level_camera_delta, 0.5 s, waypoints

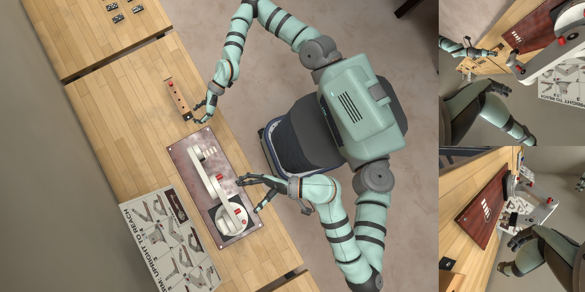R -83 1130 285, -75 63 -20, 11 -18 -98, 33, tips 13 17 105, 18 62 105, 4 62 105. L 82 880 -13, -88 0 -47, 40 -53 -74, 81, tips 13 11 103, 18 -89 104, 3 -90 105. Base. Camera 2055, 0 99 14, 100 0 0

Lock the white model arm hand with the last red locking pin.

R443500576504526438501t500500500i500500500m500501500 Lt500500500i500501500m500500500 B500500500
